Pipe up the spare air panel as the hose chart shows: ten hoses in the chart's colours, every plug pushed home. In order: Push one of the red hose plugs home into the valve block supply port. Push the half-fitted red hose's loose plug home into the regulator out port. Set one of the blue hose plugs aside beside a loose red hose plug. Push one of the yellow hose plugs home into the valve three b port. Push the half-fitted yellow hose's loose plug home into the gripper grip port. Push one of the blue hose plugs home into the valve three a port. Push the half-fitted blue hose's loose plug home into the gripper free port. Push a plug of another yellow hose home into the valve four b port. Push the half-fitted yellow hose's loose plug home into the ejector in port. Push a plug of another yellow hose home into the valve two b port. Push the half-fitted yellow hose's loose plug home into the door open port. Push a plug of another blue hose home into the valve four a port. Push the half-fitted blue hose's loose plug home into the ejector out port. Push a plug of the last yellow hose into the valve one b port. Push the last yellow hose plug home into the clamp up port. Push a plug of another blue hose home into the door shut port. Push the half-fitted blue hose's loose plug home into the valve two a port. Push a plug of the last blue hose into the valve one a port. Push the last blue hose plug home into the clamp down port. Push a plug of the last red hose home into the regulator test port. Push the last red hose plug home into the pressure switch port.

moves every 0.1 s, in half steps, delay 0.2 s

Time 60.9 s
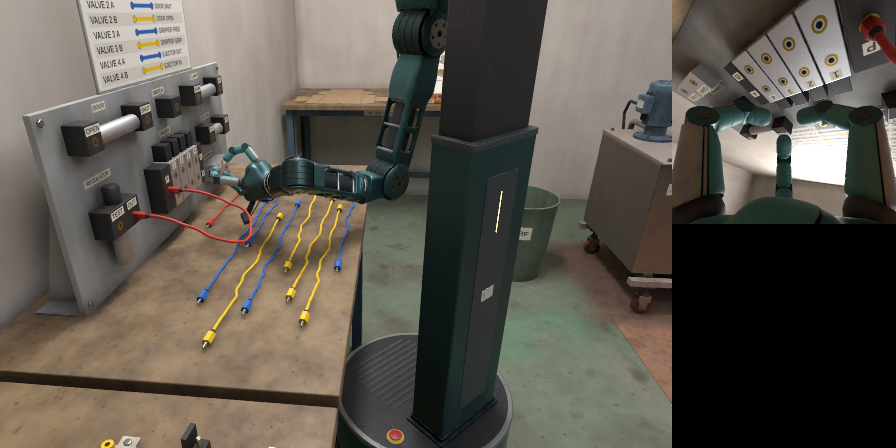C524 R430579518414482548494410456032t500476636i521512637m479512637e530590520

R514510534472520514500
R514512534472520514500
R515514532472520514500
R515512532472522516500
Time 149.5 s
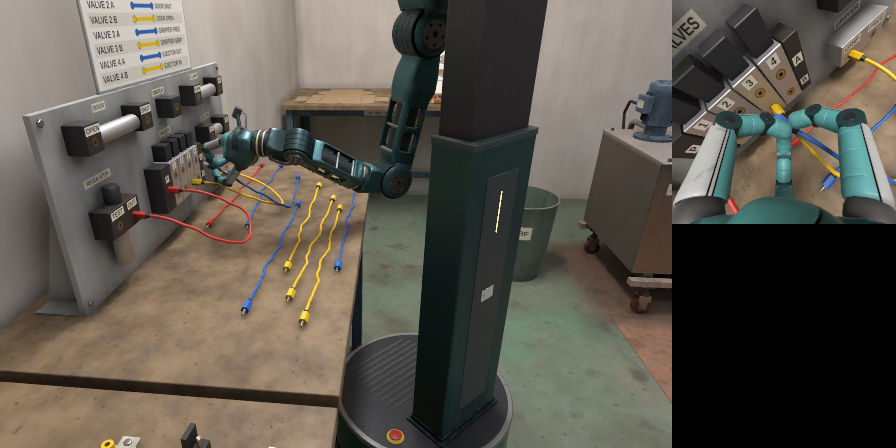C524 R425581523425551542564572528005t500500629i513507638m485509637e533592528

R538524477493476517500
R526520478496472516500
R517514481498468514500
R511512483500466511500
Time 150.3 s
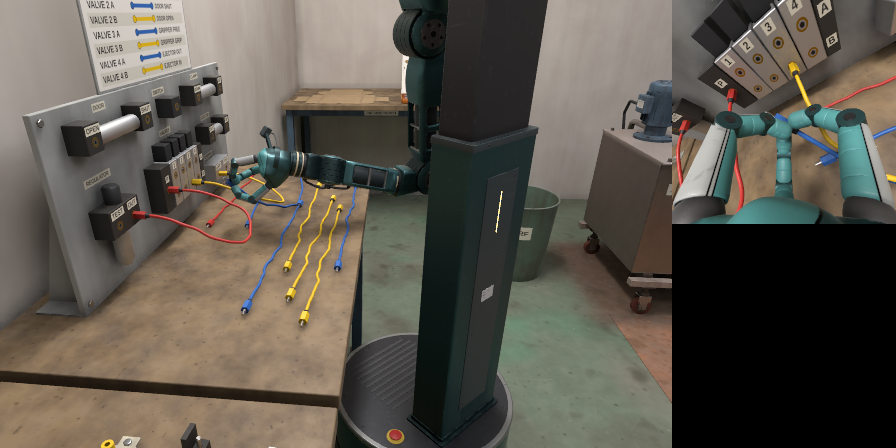C524 R436589513407535504534584543005t500500629i512507638m485508637e557593537

R520518489503464499500
R521518485502464496500
R524520480502464494500
R523522475500464494500
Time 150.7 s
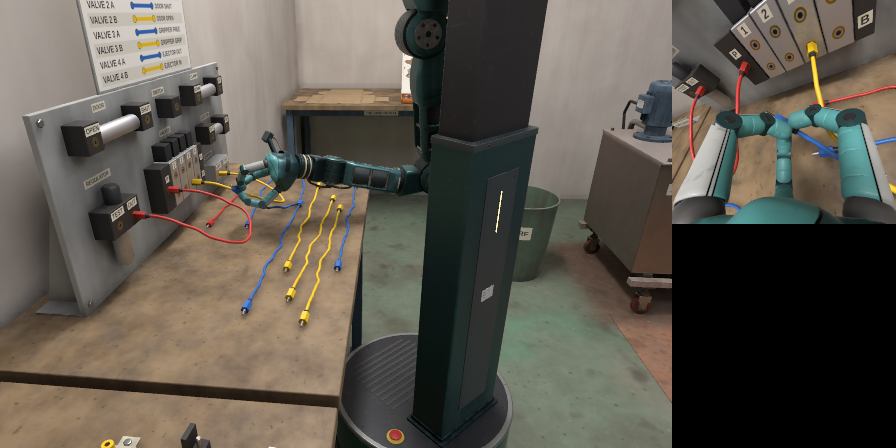C524 R440592510408535480521583552005t500500629i513507638m485508637e562592536

R522522474499464491500
R518522473499464487500
R513522473500466485500
R511522474502466484500
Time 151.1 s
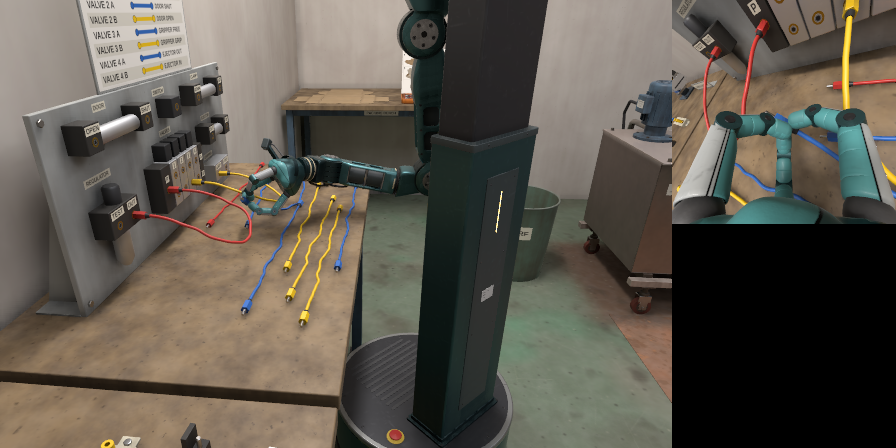C524 R445597504419540457511582556005t500500629i513507638m485508637e560593534

R508520475503468482500
R502518475502470479500
R497516475503470477500
R495512476506470476500
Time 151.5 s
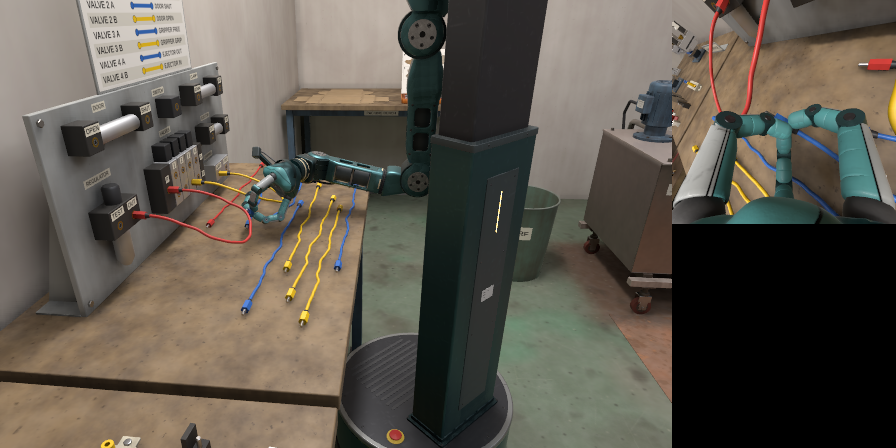C524 R448602498438550440507580560005t500500629i512507638m485508637e552593534

R493510480506472474500
R492512482508476475500
R493514486510478476500
R495516491510480476500
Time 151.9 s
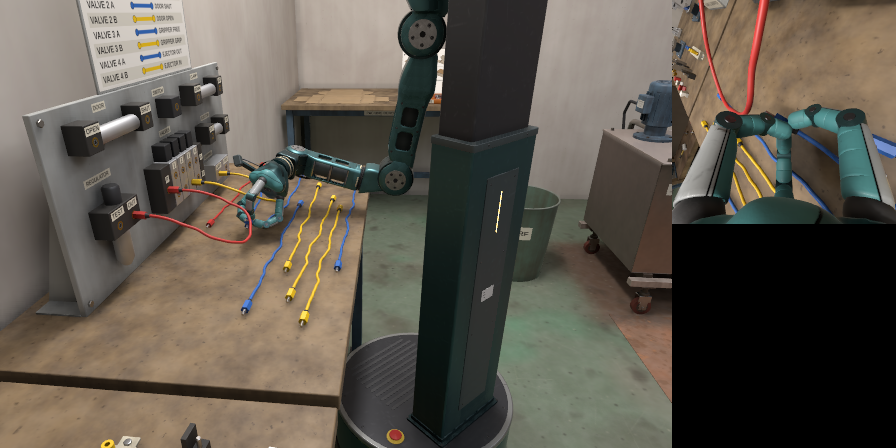C524 R448606493462562431508576564005t500500629i512507638m485508637e538593536

R497520497510482476500
R499524497508488482500
R500528500507492488500
R502526501505494493500
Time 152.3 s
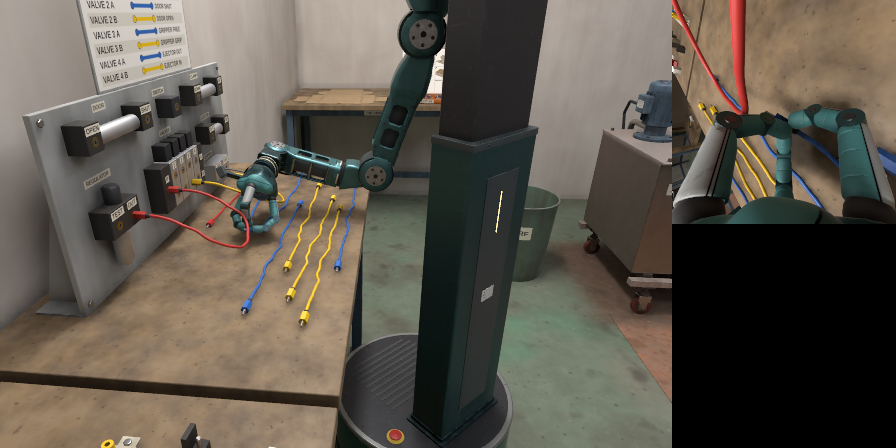C524 R447610491484572432511569571005t500500629i512507638m485508637e525590537

R500522500502498496500
R500514500
hold
hold
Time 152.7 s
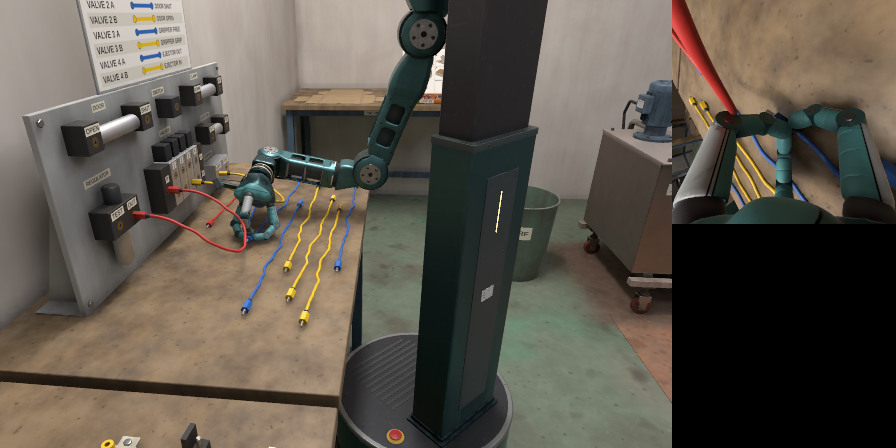C524 R448616491490574434512567573005t500500629i513507638m485508637e522589537

hold
Rt500498503i490494491m510494492
Rt500489505i497498495m504498495
Rt500481507i505503498m496502498
Rt500479507i508505499m494504499
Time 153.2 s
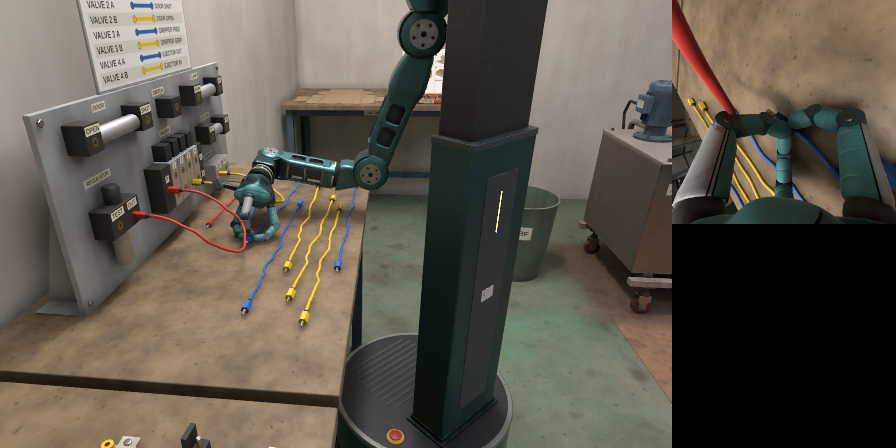C524 R448616491489574434512567573005t500499630i513507638m485508637e522589537

Rt500482503i509505500m493504500
Rt500487501m495503501
Ri503502500m498501500
Rt500496500
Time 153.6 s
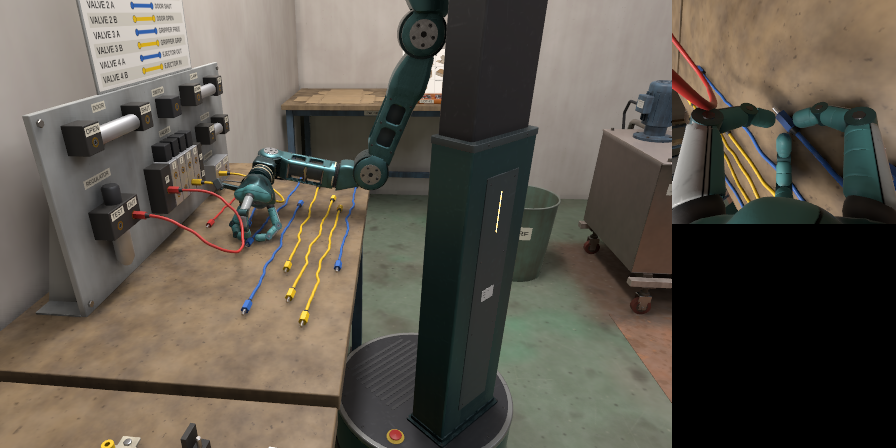C524 R448616491489574434512567573028t500478637i519511636m481511636e522589537

Rt500499500m500500501
Rt500501500
Rt500502500i500500501
Rt500503500
Rt500503500
R500500500t500503500
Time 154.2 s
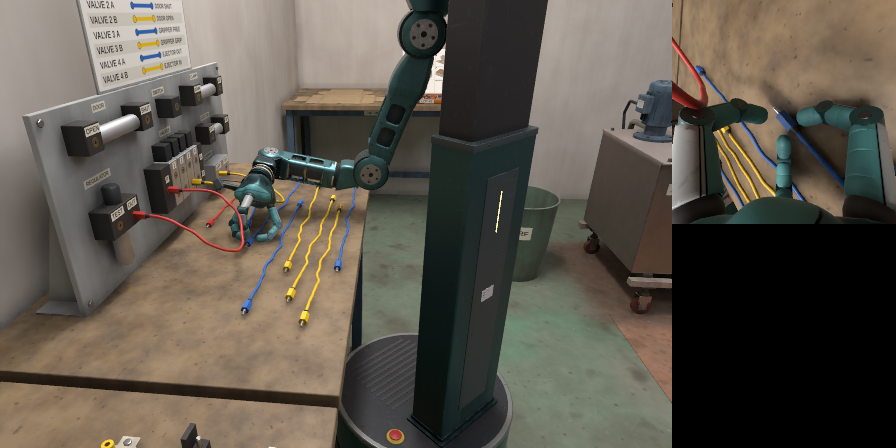C524 R448616491489574434512567573035t500472637i521512636m479512637e522589537

hold
Rt500502500
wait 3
R500502500502502501500
R500506500
R500508500t500499500
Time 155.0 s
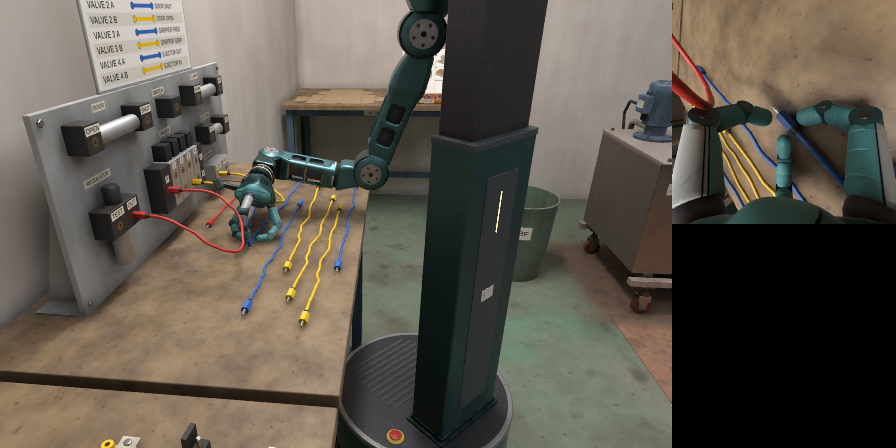C524 R448616491489574434512567574032t500476636i521512637m479512637e522589537

hold
Rm499500500
Ri499500499
hold
Rt500503500i497498500m502499500
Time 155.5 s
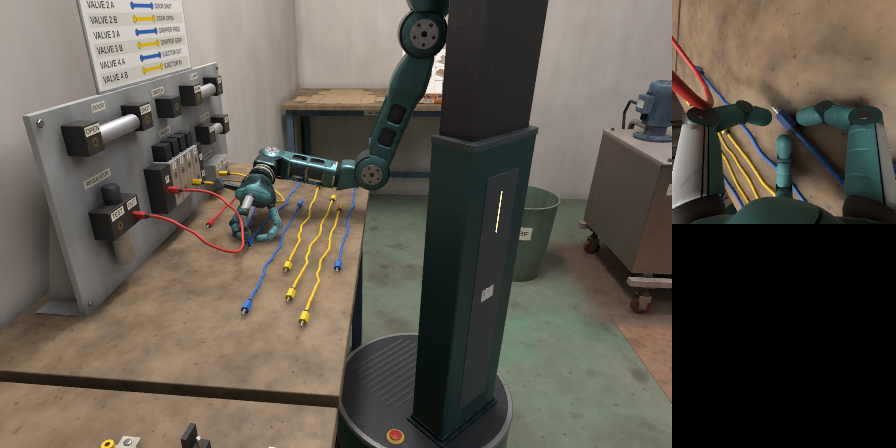C524 R448616491488575435512566574032t500476636i521512636m479512636e522589537

Rt500505500i496498500m504498500
hold
Rt500504500i496498500m504498500
Rt500503500i496498500m503498501
Rt500503500i496498500m503498501
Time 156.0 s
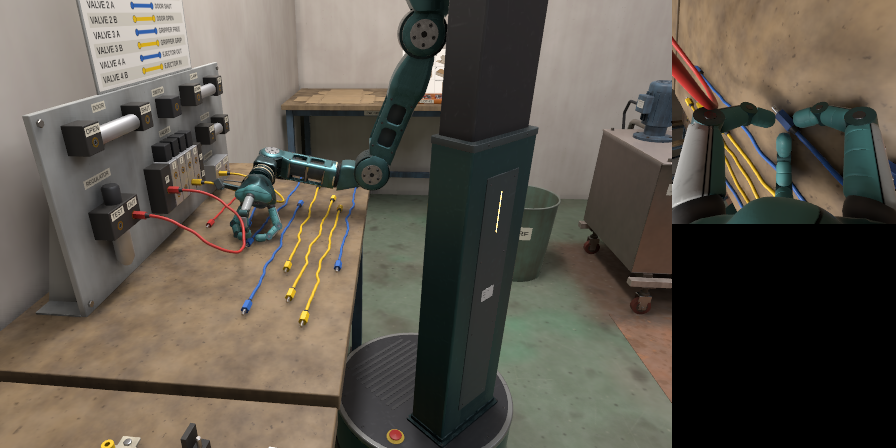C524 R448616491488575435513566574023t500480636i517510636m483510636e522589537

Rt500504500i496498500m504498501
Rt500504500i496498500m504498500
Rt500504500i501500500m500500499
Rt500504500i500500499m500500499
